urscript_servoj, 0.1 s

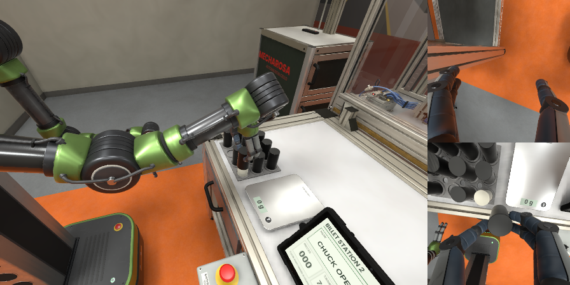R joints -1 59 54 43 -111 92, 757 -136 920, 8 2 -100, 24 -97 0, 32, tips 0 -24 145, 12 25 147, -12 25 146. L joints -4 -1 96 3 -109 4, 491 184 596, 43 -3 -90, -90 -1 -43, 126, tips 0 75 145, 12 -74 147, -12 -74 147. Torso joints 469. Camera 548 -544 1328, 20 75 -63, 96 -27 -2
servoj([-0.0174, 1.0260, 0.9359, 0.7571, -1.9380, 1.6107]) # right
rq_move(190) # right
set_thumb([0.000, -0.024, 0.145]) # right
set_index([0.012, 0.025, 0.147]) # right
set_middle([-0.012, 0.025, 0.146]) # right
servoj([-0.0775, -0.0115, 1.6723, 0.0516, -1.9082, 0.0776]) # left
rq_move(0) # left
set_thumb([0.000, 0.075, 0.145]) # left
set_index([0.012, -0.074, 0.147]) # left
set_middle([-0.012, -0.074, 0.147]) # left
set_torso([0.469])

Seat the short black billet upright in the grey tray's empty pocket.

servoj([-0.0492, 1.0041, 0.9833, 0.7349, -1.8502, 1.7518]) # right
rq_move(220) # right
set_thumb([0.000, -0.013, 0.142]) # right
set_index([0.012, 0.016, 0.144]) # right
set_middle([-0.012, 0.016, 0.143]) # right
